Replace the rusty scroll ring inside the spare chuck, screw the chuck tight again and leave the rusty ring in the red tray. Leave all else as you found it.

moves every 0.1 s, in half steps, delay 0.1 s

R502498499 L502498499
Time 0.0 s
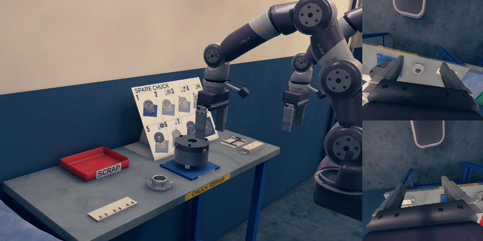C517 R603600571500600500438500422094e650496548 L525592517500600500438500422094e577501485

R502494499 L502494499
R502482499e500484500 L502482499e500484500
R502468499e498468501 L504468499e500466500
R502454499e500456500 L504454499e500454500
R504444499e506454498 L503444498e503454498
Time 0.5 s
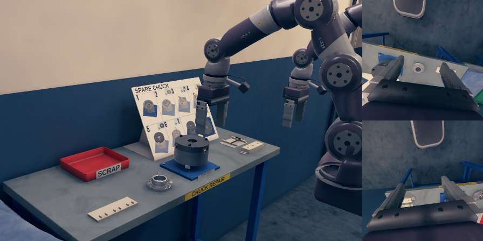C517 R603595571500600500438500422094e650493548 L525587517500600500438500422094e577498485

R504446499e506454498 L502444499e503454498
R503450498e502454499 L502450499e502454499
R502454499e500454500 L502454499e500454500
R502454499e498454501 L502454499e500454500
R502454499e498454501 L503454500e500456500
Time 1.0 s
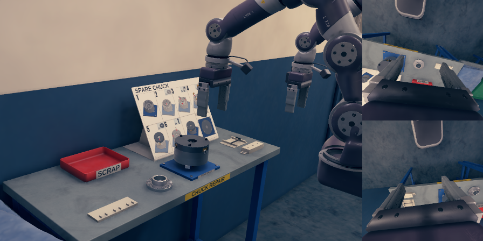C517 R603582571500600500438500422094e651481548 L525574516500600500438500422094e578486485

R502456499e498456501 L503454500e500456500
R503460500e497458502 L502458499e498458501
R503470500e492460503 L502470499e497462502
R502484499 L502484499
hold
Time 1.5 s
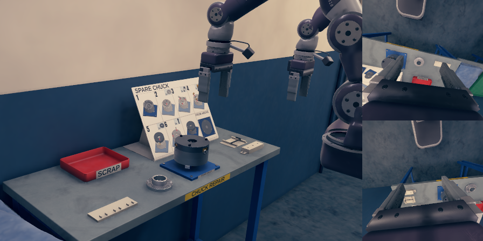C517 R604572571500600500438500422094e650470548 L525564517500600500438500422094e577474485

hold
hold
hold
hold
B505502499
B516504497
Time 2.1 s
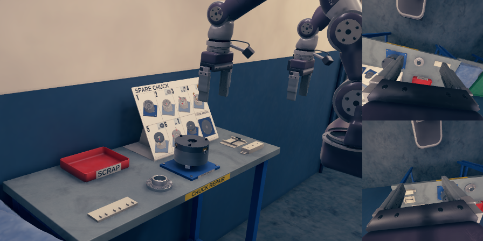C517 R603572571500600500438500422094e650469548 L525564517500600500438500422094e577474485

B528508494
B539511492
B549513490
B557515489
R498500501 L498500501 B561516488
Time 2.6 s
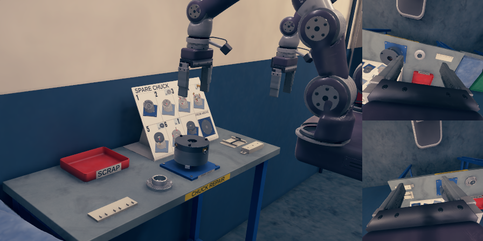C517 R588572580500600500435500424094e636469555 L508564527500600500435500424094e562474493

B562517487
B562517487
B559516488
B552514489
B543512491
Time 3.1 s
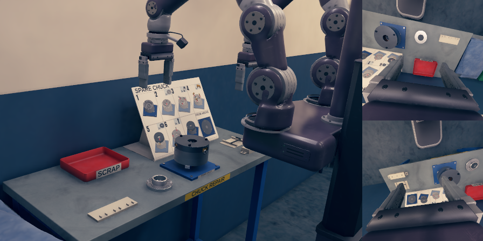C517 R561572596500600500432500427094e609469569 L480564547500600500432500427094e532474510

B533509493
B522506496
hold
hold
hold
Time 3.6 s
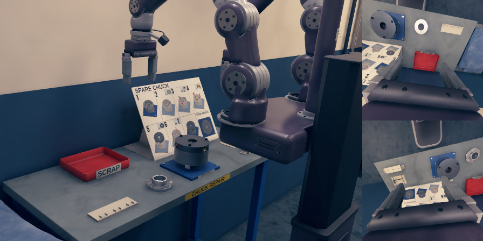C517 R551572602500600500431500428094e597469575 L469564555500600500431500428094e519473518

hold
hold
hold
hold
hold
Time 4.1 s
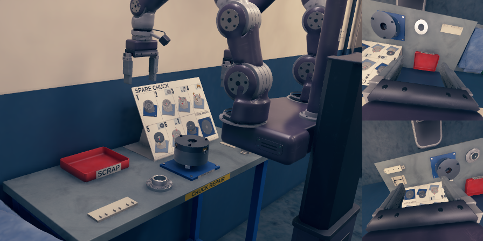C517 R552572602500600500431500428094e597469576 L469564555500600500431500428094e518474519

hold
hold
hold
E499508
E497528
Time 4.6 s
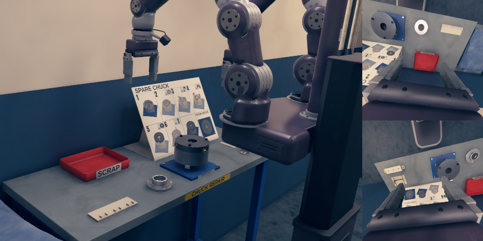C517 R552572602500600500431500428094e597469575 L470564555500600500431500428094e518474519

E494551
E493562
E494551
hold
hold
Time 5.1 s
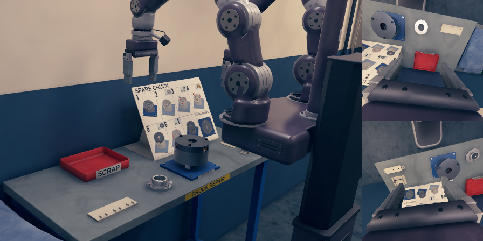C517 R552572602500600500431500428094e597469575 L469564555500600500431500428094e518474519

hold
hold
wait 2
R504504504500496500500
R507512513500488500494
R511524526500480500500
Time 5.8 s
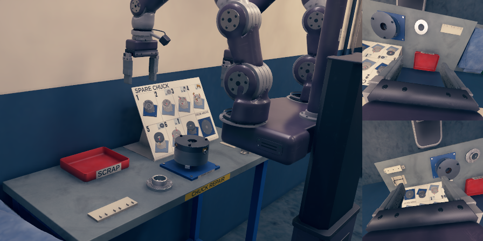C517 R552572603500600500432500427094e596469576 L469564555500600500431500428094e518474519

R517534536500472500495
R520540542501466501500
R521544546501464501495
R521544546503464500500
R524544546501464499495
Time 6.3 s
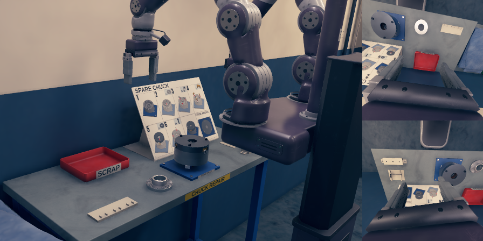C517 R556583613500600499455499411078e590473585 L469564555500600500431500428094e518474519

R521542546501464499500
R519542546501464501495
R520542544501464501500
R523542544503464500495
R521544546503464500500
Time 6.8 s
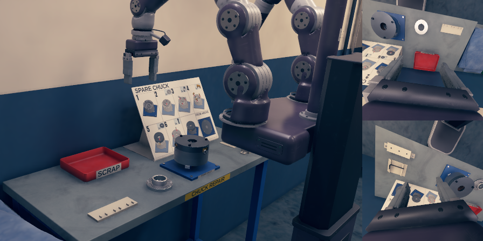C517 R560593624500600499483499401068e586478595 L469564555500600500431500428094e518474519

R519544546503462500495
R519544546501462499500
R520544547503464500495
R520544547503464500500
R519544546503464500495
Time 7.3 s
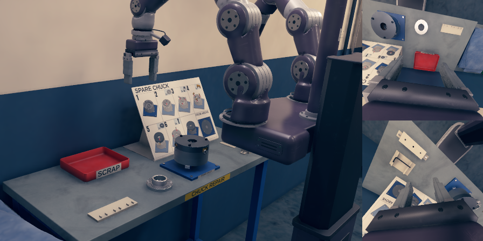C517 R565605636500600499516499401053e584487609 L469564555500600500431500428094e518474519

R517544544500464500500
R517542547500464500495
R519544546503464500500
R517548542503464500493
R512554536503464500500
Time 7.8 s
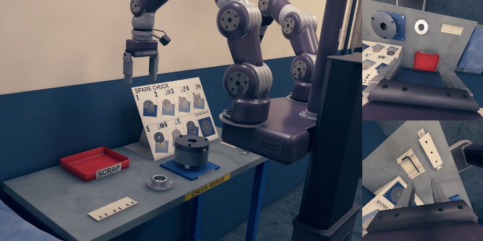C517 R569617649500600499547499412043e584497621 L470564555500600500431500428094e519474519

R506562530503466500493
R502570523503470500500
R500572514501474501497
R498558507500480500500
R497538503503488500500
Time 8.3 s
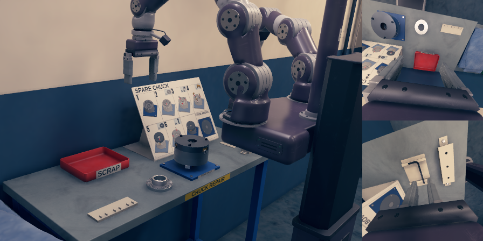C517 R571634656500600499570500428026e582513631 L470564555500600500431500428094e519474519

R497516500503494500500
hold
hold
R501498499
hold
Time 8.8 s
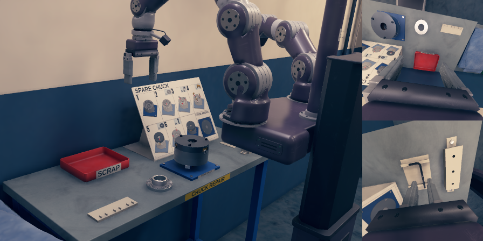C517 R570639657500600500574500432026e581517632 L470564555500600500431500428094e519474519

hold
hold
R502496496
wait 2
R501498499
hold
R501502499500500500503
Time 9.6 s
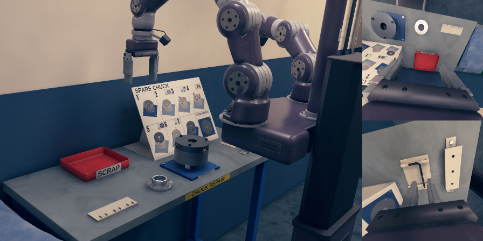C517 R571639656500600500574500432026e581517632 L470564555500600500431500428094e519474519

R500508497
R500520497500500500493
R499532496
R500538494500500500490
R500536494
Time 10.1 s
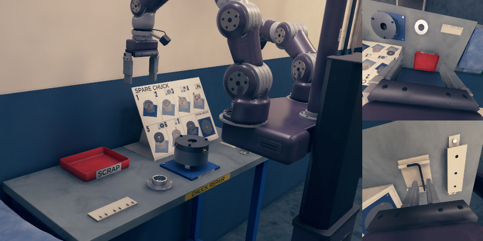C517 R570644656500600500574500432019e581521633 L470564555500600500431500428094e519474519

R499526496
R500516497
R501508499
hold
R499498499501498501503
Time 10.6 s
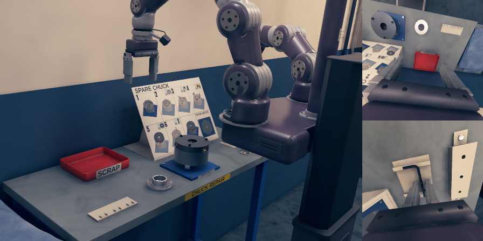C517 R570650656500600500574500432019e580527635 L470564555500600500431500428094e519474519

R499498499
R501498499500500500500
R501498499500502500496
hold
hold
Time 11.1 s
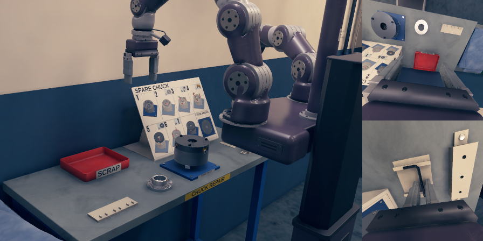C517 R570650656500600500574500432018e580527635 L470564555500600500431500428094e519474519

R501498499500500500482
hold
hold
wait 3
R500490497 L506502500501500499500
R500480497 L510504502503500497494
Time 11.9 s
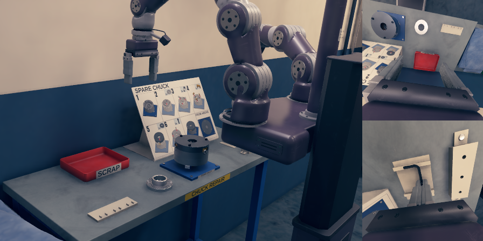C517 R570650656500600500574500432004e580527635 L470564555500600500431500428094e519474519

R499466499 L518510505506500495500
R500454497 L525514509509500492496
R499442496499504501500 L529514511512500492500
R496436490496508501500 L532514511512500492495
R489430480491516503500 L532516511510500490500
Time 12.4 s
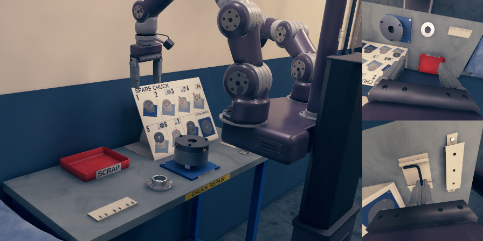C517 R570639656499600500572500431004e581518632 L475568558506600506431509428078e519474519

R481426471489524505500 L532518511510498490496
R478424465487528507500 L532518511510498490500
R480424461486530508500 L532516511512500489495
R478424460484532509500 L532514511512500489500
R474426458483532508500 L531514512512500492495
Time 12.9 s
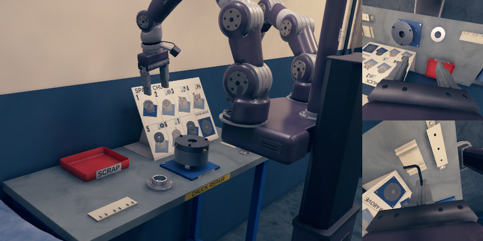C517 R565620648493599491555497417004e583503624 L483572561515598515433521429070e519474519

R470436457483532505500 L531516512510500490500
R467448454482532504500 L531516512510500490496
R462464451480530502500 L531514512512500489500
R460478447479530501500 L532514514513500490495
R459486442477530499500 L531516512512500492500
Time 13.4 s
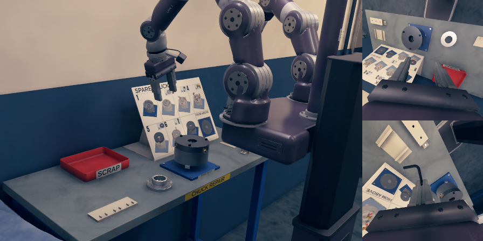C517 R556607636486597480530485406004e584493616 L491577565523594524435534431055e518475520

R458490441477530499500 L532516511510498490495
R458490441477530499500 L532516511510498490500
R456490442477528499500 L532514511510500490496
R455490444477528499500 L534514512512500489500
R455492444477530499500 L534514512512500489495
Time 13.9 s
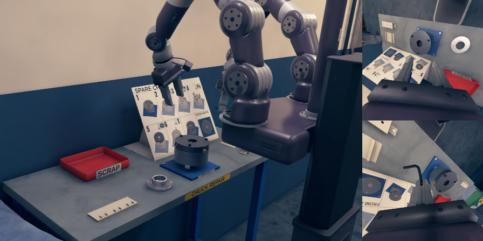C517 R545604622480592466505467406004e579492612 L499581568531589533439545435047e517477521

R455492444477530499500 L532514511510500490500
R453492445476530501500 L532514511512500492495
R455492446476530501500 L534514512512498492500
R456494448477530499500 L532516514510498490496
R456492445477530499500 L532514514510500490500
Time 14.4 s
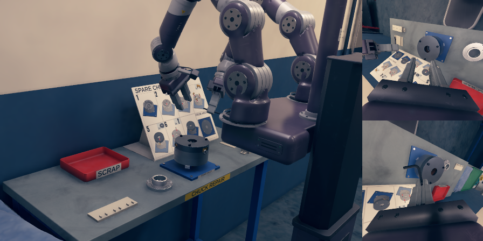C517 R533602608470584455481449416004e573493609 L508586572537583541444556439032e515479523

R456490445477530499500 L532514514512500489495
R455488446477530499500 L532512511512500489500
R456488445477528499500 L531512509510500490496
R458488446479528501500 L531512509512500492500
R460490452480526499500 L529512511512500492500
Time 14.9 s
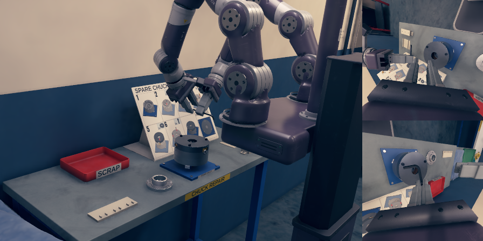C517 R521600594459576449460435435004e568494605 L516590576545575548449566444024e513483527

R470492465486520500500 L522508509507500493500
R479496478490514501500 L514504506504498496500
R492498488 L507502502
R499498496497502500500 L504500499501500499503
L501498499
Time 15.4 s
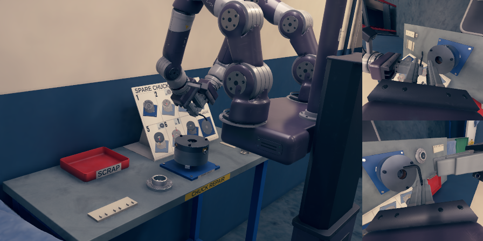C517 R515599588452571448453429447004e566495601 L519592578547571552452571448024e511487529

L501498499500500500495
hold
hold
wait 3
L503496497
hold
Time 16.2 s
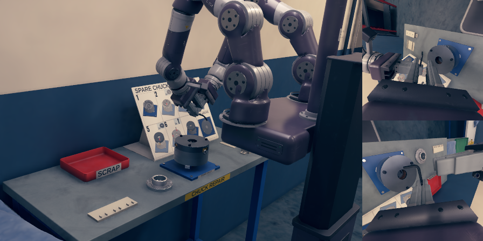C517 R515599588453571448452429448004e565495601 L520592578548571552453571448022e511487529

hold
hold
L506502503
L510508507
L515516513
L519520518500500500503
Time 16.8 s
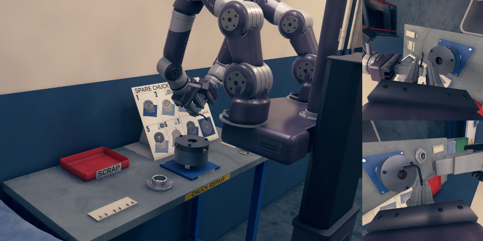C517 R515599588453571448452429448004e565495601 L520592578548571552453571448022e511487530

L522524518
L521526516501500501496
L515522513
L511512509
L506504503
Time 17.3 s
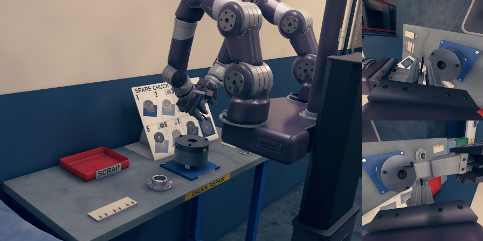C517 R515599588453571448452429448004e565495601 L525599583548571552452571448020e512492536

L503500500500500500500
hold
L501498499500500500479
hold
hold
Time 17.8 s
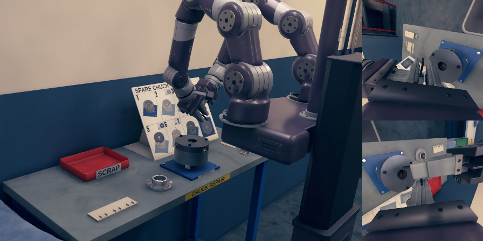C517 R515599588453571448452429448005e565495601 L525599584548571552452571448006e512493537

hold
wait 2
R501498499500502500517
hold
R501498499501500501500
hold
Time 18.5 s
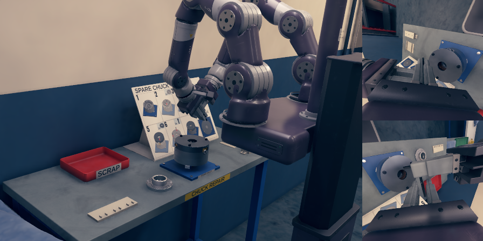C517 R515599588453571448452429448021e565495601 L525599584548571552452571448004e512493537

hold
hold
R506494503
R511488506
R518478513
R524474519
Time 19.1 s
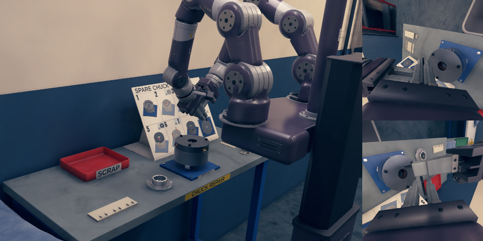C517 R516597589452571448452429447021e567494601 L525599584548571552452571448004e512493537

R530476526
R533484532e521486522 Le501500499
R540496539
R547508544
R551520548 L500500497497504503500
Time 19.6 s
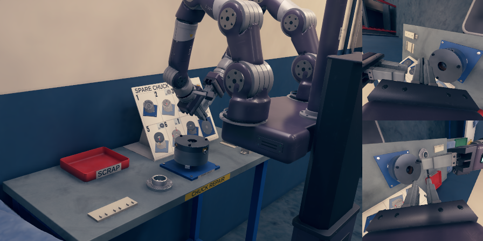C517 R525594598452571448453429448021e573490605 L525599583548571552452571448004e512493537

R554526551 L500500494496508507500
R554530551 L502504493493514513500
R554530548 L500506492488520517500
R552530547 L496508490484524521500
R548528545 L495508489485526522500
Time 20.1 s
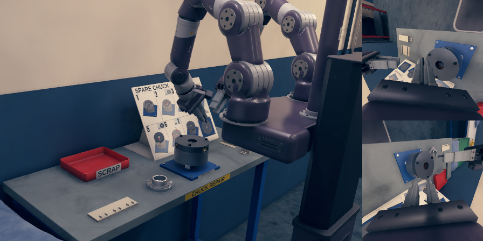C517 R538601611452570448453429448021e580496617 L525600582546578542440562450004e514491538

R536522535 L496508487485526522500
R523514522 L496508487485526522500
R513508507 L495506489485526522500
L495506491485526522500
L499506499490526521500
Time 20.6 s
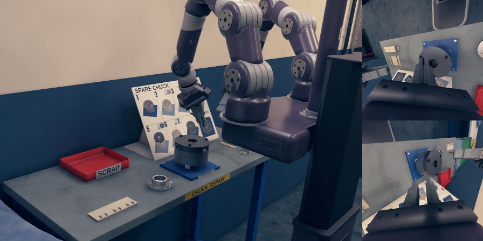C517 R545605618452571448453429448021e585500624 L524603580537591520419542460004e518488541

L504508507492528521500
L511508514495530521500
L516508517497530520500
L516508520498530518500
L516508520498532518500
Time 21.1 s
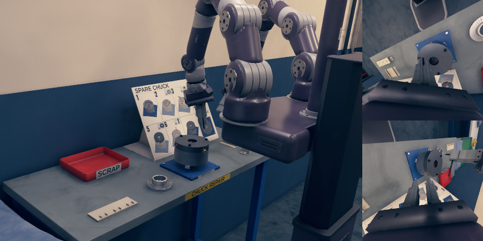C517 R545605618452571448452429448021e584500624 L526605583522597507405523481004e525488547

L515508522498532518500
L515510522501532518500
L514510520501530518500
L515510519500530517500
L512512516500524514500
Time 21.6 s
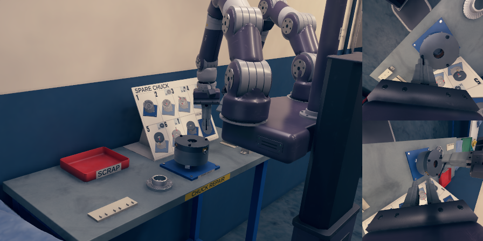C517 R545605618452571448452429448021e584500624 L530608589507600501401507509004e533491553

L510518513500518511500
L507524507500512506500
L503526500500506503500
L500520497
L500514497
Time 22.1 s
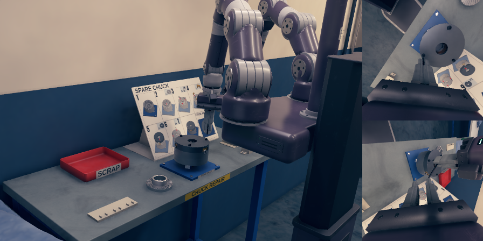C517 R545605618452571448452429448021e584500624 L531614592500600500402500521004e536495558

L500506497
hold
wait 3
R499498496 L499498496
hold
L499498496
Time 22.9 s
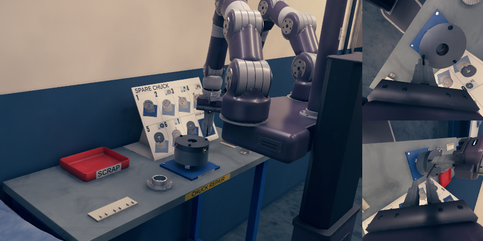C517 R545605618452571448452429448021e584500624 L531615592500600500402500521004e536497559

hold
hold
L500502497
L499506496
L497506497
L499506499
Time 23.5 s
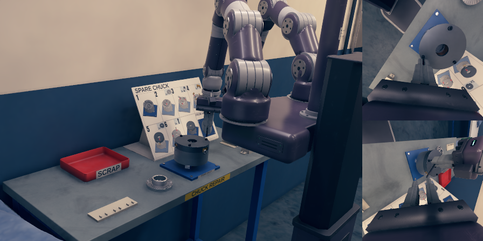C517 R545605618452571448452429448021e584500623 L531616592500600500402500521004e536497559

hold
hold
hold
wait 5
L500500497
hold
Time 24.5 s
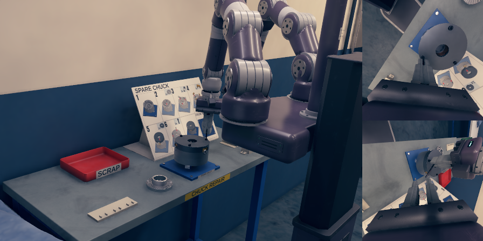C517 R545605618452571448452429448021e584500623 L531617592500600500402500521004e536498560

L500502497
L500504497
L500504497
L499502496
L499502496
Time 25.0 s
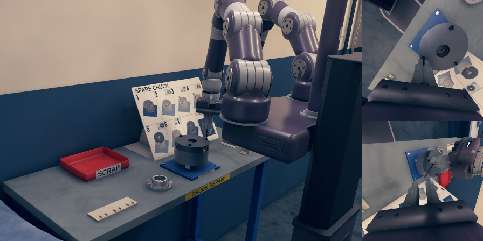C517 R545605618452571448452429448021e584500623 L531618592500600500402500521004e536499560

hold
hold
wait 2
L499500496499492501500
L499500496499484501500
L499498496500482500500
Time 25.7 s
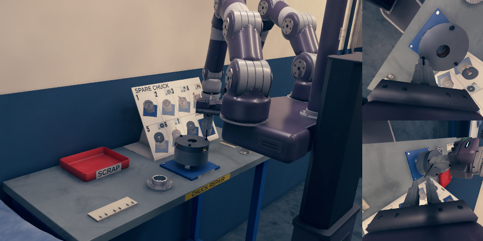C517 R545605618452571448452429448021e584500623 L531618592500600500402500519004e536499560

L499498496500482500500
L499498496500480500500
L499498496500482500500
L499498496500488500500
hold
